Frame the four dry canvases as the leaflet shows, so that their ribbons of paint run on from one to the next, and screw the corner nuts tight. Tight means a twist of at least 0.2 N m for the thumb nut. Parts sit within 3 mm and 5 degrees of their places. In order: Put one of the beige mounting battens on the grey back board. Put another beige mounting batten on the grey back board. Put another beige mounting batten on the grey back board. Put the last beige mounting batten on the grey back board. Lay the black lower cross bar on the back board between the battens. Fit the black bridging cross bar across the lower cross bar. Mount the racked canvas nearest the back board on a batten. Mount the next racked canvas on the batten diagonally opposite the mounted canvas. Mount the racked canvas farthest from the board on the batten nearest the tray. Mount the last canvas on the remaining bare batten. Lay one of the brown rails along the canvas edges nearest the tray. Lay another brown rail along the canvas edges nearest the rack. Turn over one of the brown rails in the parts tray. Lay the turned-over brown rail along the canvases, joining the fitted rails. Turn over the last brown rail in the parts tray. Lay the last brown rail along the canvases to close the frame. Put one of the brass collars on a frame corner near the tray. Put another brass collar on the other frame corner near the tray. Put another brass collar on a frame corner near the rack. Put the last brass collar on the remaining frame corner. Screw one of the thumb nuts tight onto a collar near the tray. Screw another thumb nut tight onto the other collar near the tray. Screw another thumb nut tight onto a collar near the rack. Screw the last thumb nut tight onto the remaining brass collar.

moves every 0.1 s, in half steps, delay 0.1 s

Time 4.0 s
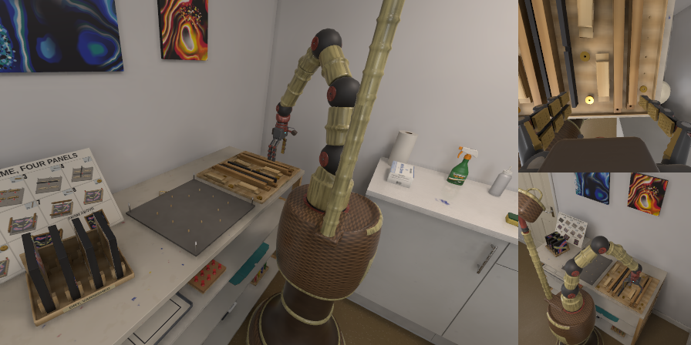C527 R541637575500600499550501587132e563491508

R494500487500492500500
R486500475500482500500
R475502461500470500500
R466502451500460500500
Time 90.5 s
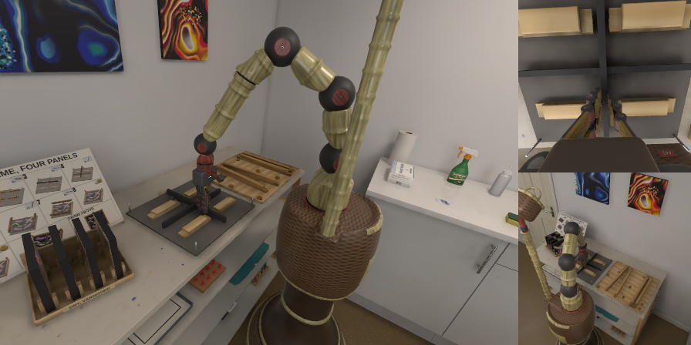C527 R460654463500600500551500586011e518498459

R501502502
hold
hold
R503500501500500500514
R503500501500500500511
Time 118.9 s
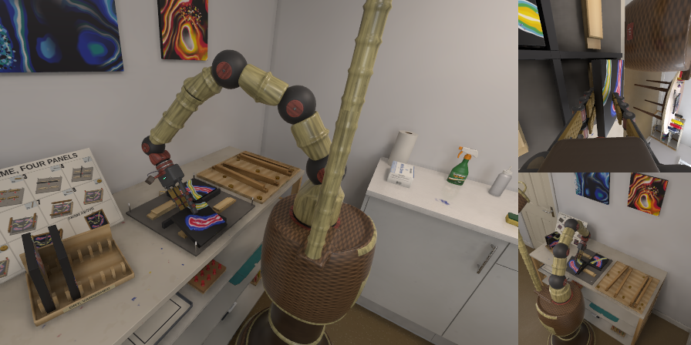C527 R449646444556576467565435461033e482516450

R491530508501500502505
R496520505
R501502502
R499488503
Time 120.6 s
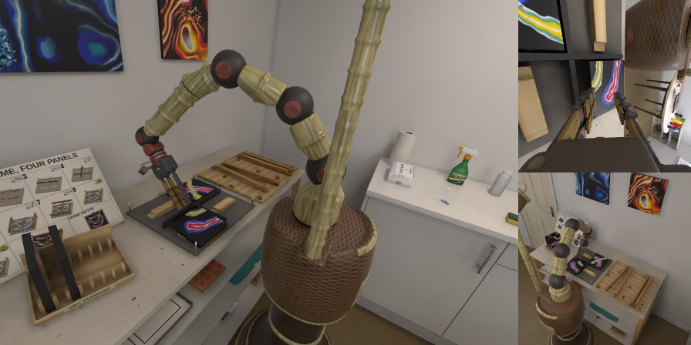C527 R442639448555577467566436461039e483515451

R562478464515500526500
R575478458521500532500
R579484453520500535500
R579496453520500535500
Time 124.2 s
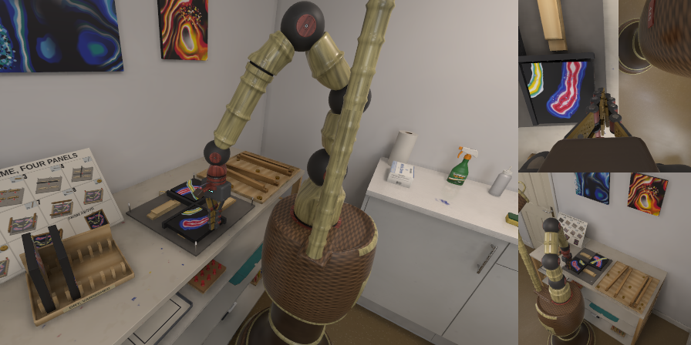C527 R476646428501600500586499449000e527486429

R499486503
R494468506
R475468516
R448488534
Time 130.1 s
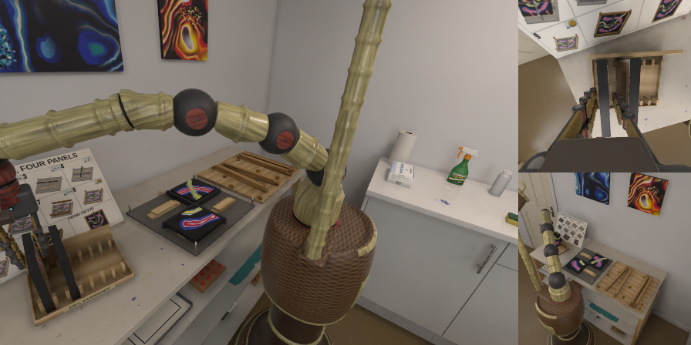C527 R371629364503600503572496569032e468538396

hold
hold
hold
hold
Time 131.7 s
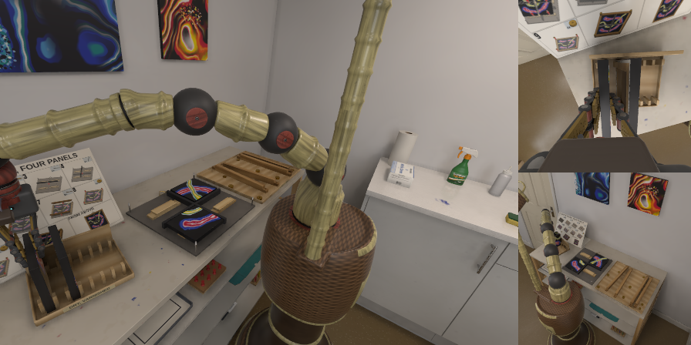C527 R371629365503600503572496570017e468537396

R507438503
R507404503
R508392502
R506382501
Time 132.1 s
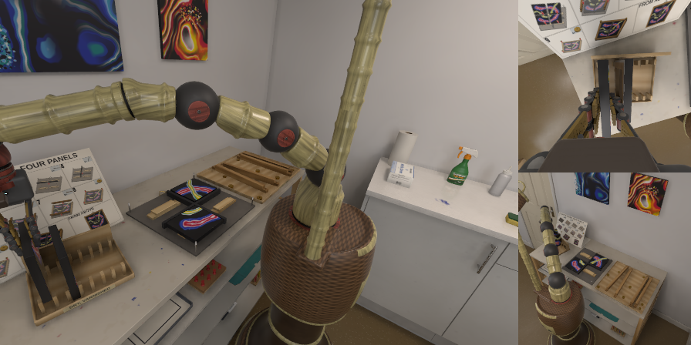C527 R372614365503600503572496569017e470532397

R507380503
R514388510502498499500
R526398526503498498500
R549434549507496496500
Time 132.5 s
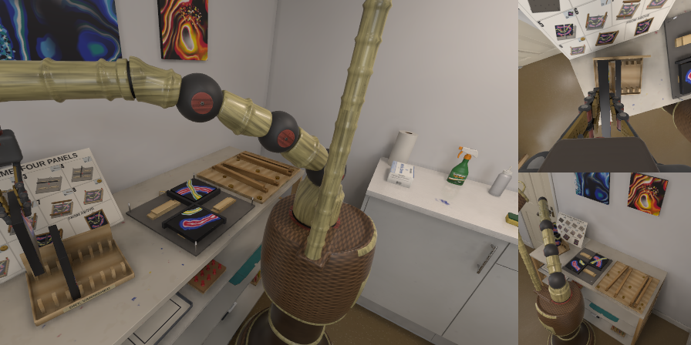C527 R373592366503600504571495570017e472527398

R570468571510496493500
R582498585512494492500
R580502586512494492500
R579508584512494490500
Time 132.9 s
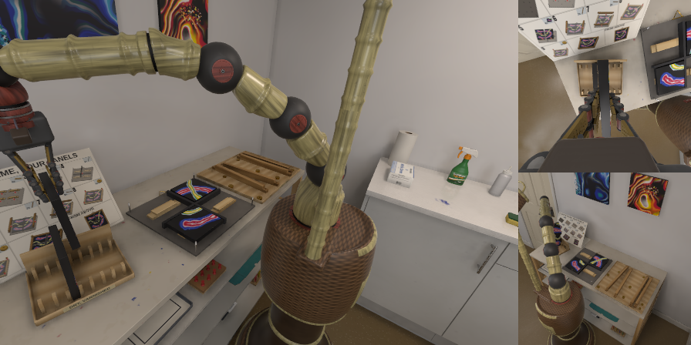C527 R388590382507599511568487572017e484509405

R579512584512494490500
R580514586513494491500
R582512585513494491500
R582510585513496491500
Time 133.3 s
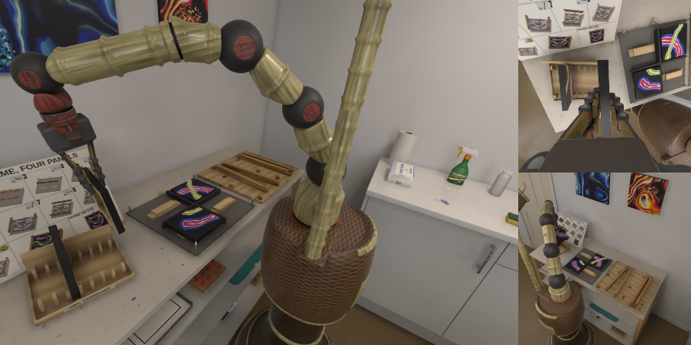C527 R401593397512598518565479573017e492500410

R580512586512496490500
R579516587512494490500
R579520584512494490500
R579520584513496491500
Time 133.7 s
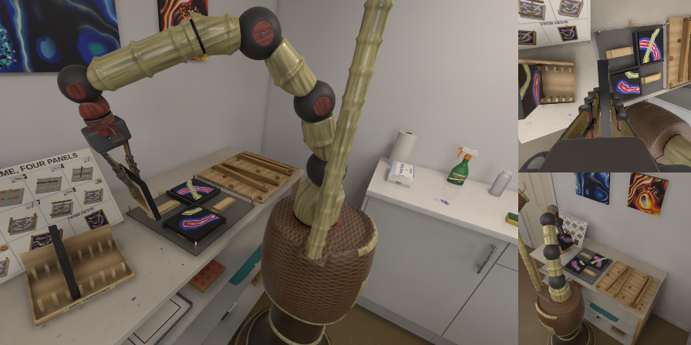C527 R419597416517595527560468573017e503491417

R579522584513496491500
R579522584512494490500
R578524583512494490500
R578526583512496490500
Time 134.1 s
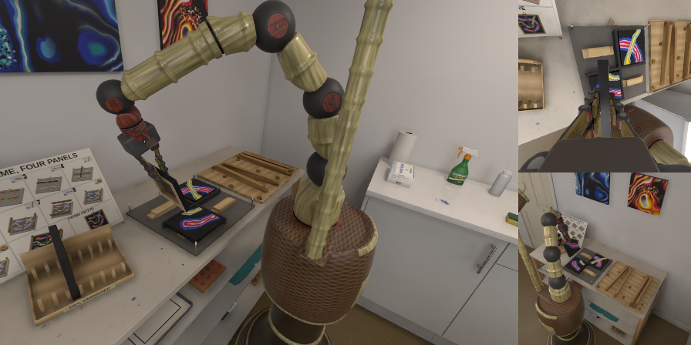C527 R435602432522591535555459573017e511487421

R576528584512496490500
R576530584512494490500
R576530584512494490500
R578530583512496490500
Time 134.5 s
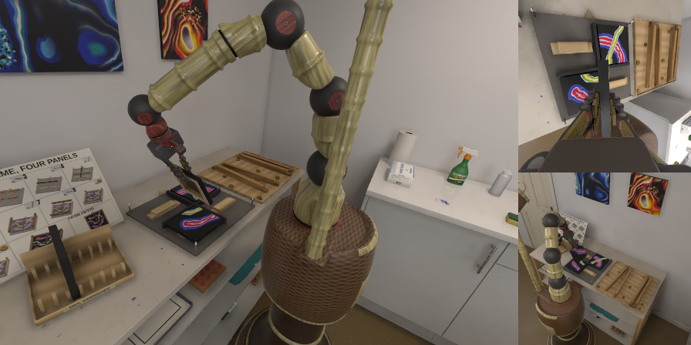C527 R450608449526586543549449571017e516486426

R577530581511496491500
R575532582511496491500
R575534582511496491500
R574534580512496490500
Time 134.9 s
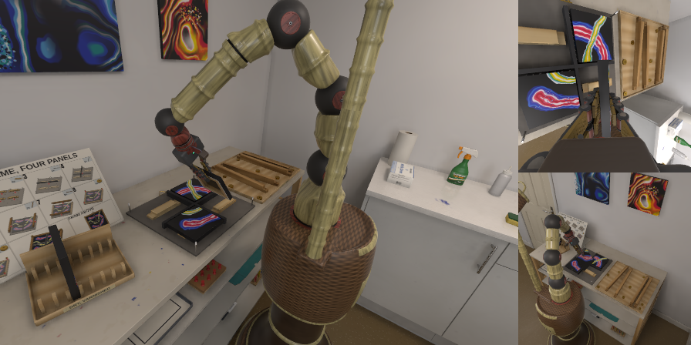C527 R465615465531581549544442569017e519485430

R571532575511496491500
R551532555508496495500
R532534534505498497500
R513522513503498498500
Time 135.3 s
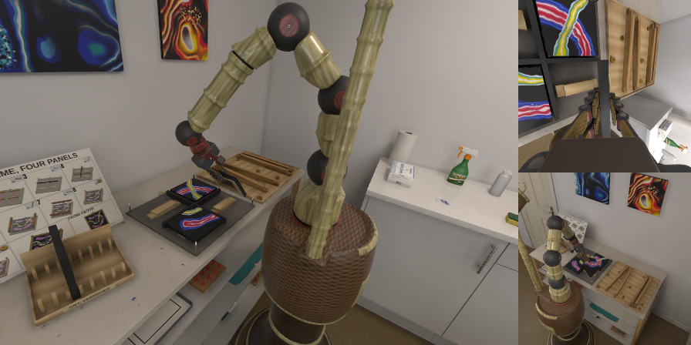C527 R475621476533577554540437566017e519486433

hold
R500498500
hold
hold
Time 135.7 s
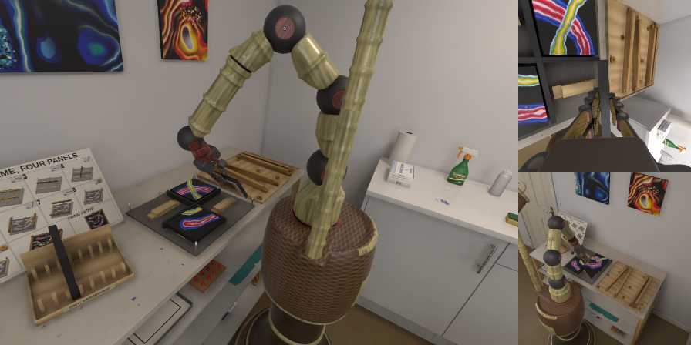C527 R476624477533577555539436566017e517488433

hold
hold
R500498500
R500498500
hold
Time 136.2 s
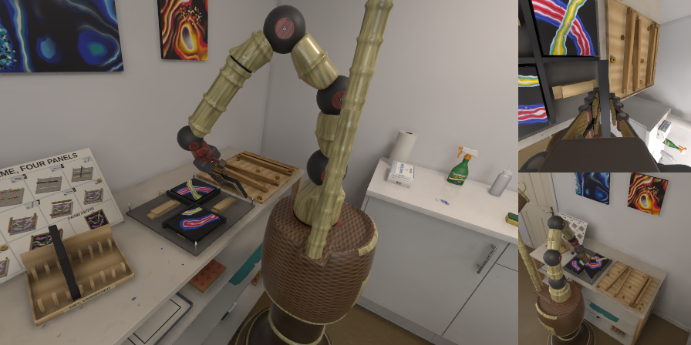C527 R475624477533577555539436566017e517488434

hold
R504516495
R507534488502502499514
R504542488502502499503
R500536488500500500508
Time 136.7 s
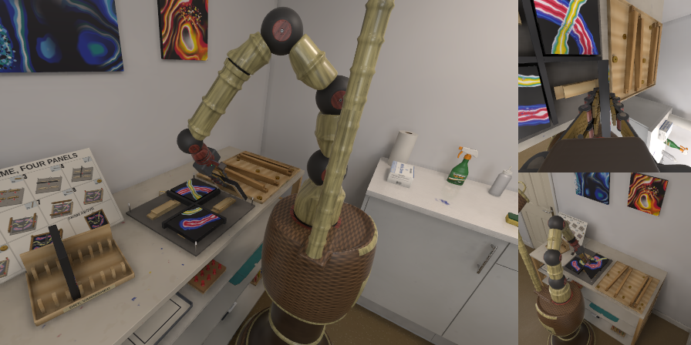C527 R476627476534576555539436566017e514490433

R495532484
R491532479500500500508
R490534478
R490538478500500500508
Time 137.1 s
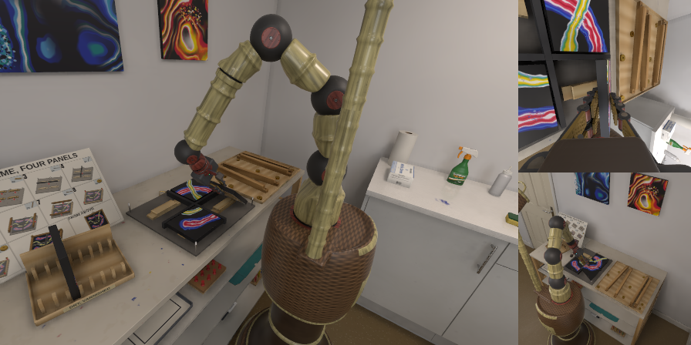C527 R474636472535576555539435565023e506496431

R492540481
R493538483
R495538484
R494538487499498503508
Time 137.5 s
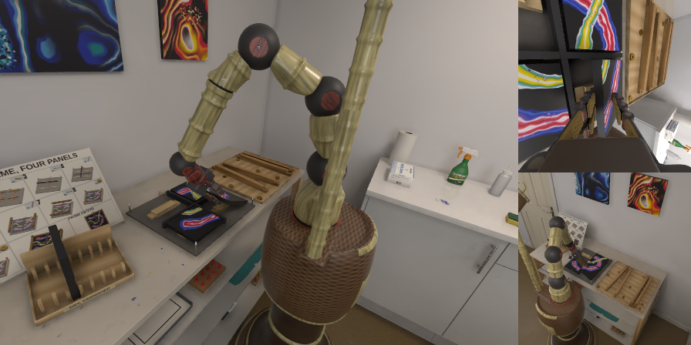C527 R472643468535575556539434565031e501500430

R497534492
R499520496
R499500496
R498492494497500502497
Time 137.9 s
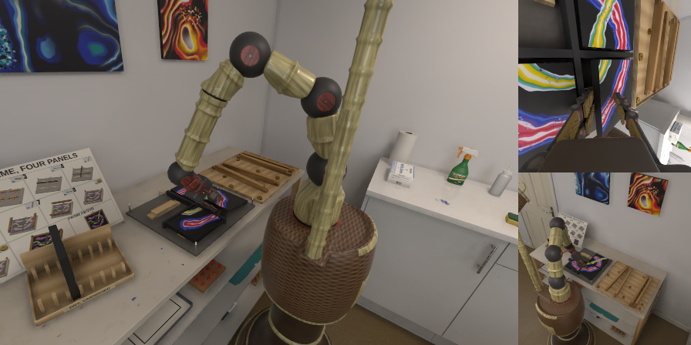C527 R471650467534575556538434565040e497505428

R495484489
R493476486498500501496
R495464484
R497454488500500500503
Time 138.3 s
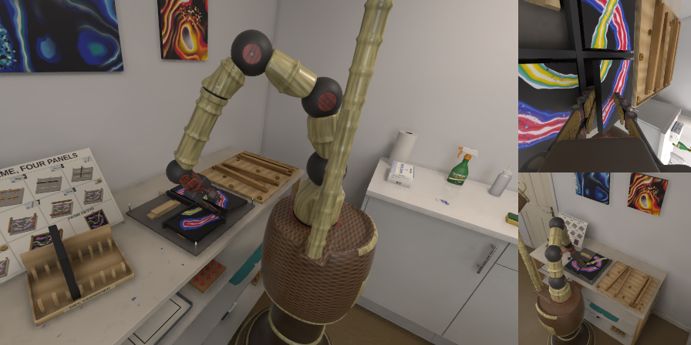C527 R469647464534576555539435566036e499502427

R495448489
R496450491
R497468495
R502486499
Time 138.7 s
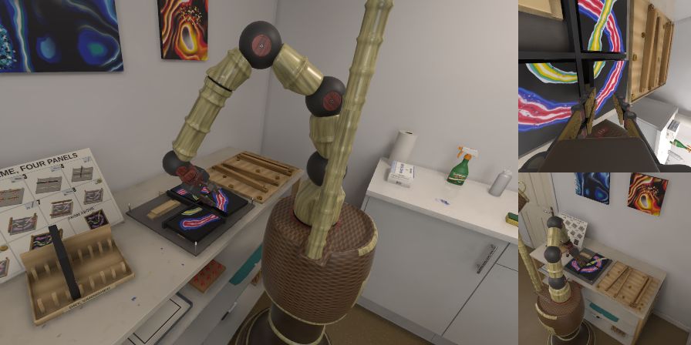C527 R468637462533576555539436566037e504497426

hold
hold
hold
hold
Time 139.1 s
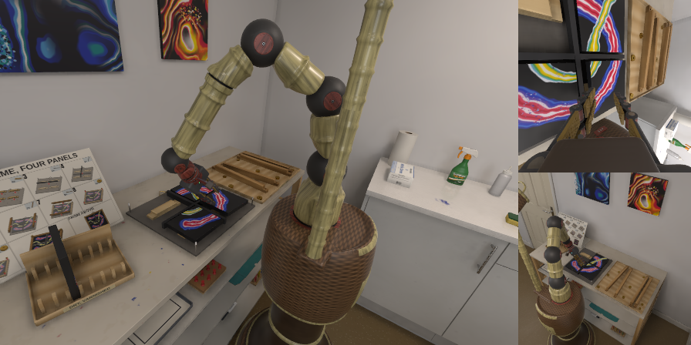C527 R468637462534576555539435566039e504497426

hold
R512492518492500505462
R525488538483500511500
R540482565474502515500
R548484576469500518500
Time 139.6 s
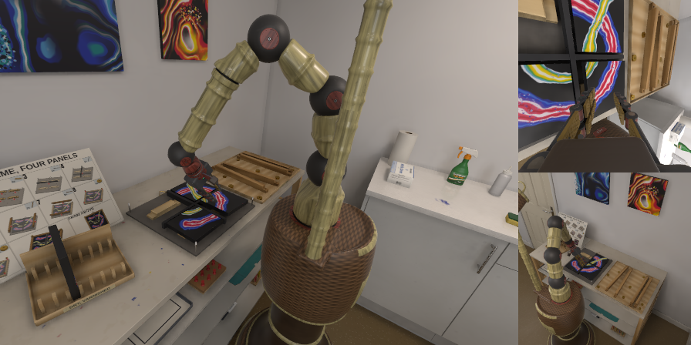C527 R472636468529583547542444572038e512492432

R549490582465500520500
R550500580467500522500
R548512581468500521500
R548522581468500521500
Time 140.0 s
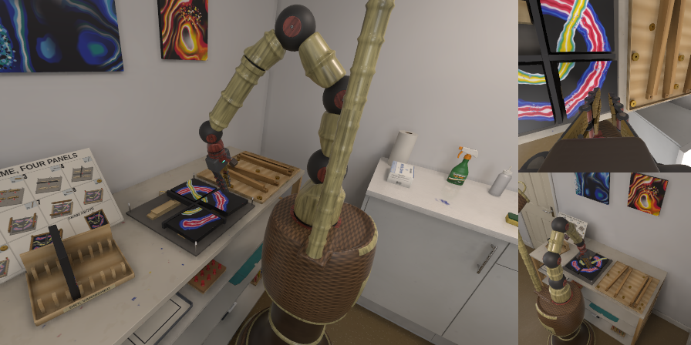C527 R481636484516595525549470582008e527485444

R548532581467500519500
R548536576469500518500
R539532560477500515500
R529524543483498511500
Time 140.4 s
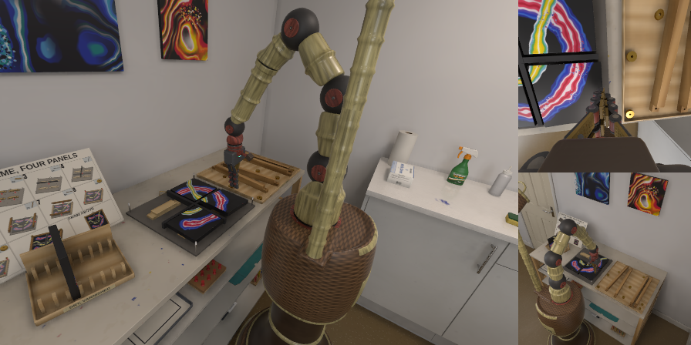C527 R489643497505600505552493585000e530485456

R516510521
hold
R501496497503500501500
hold
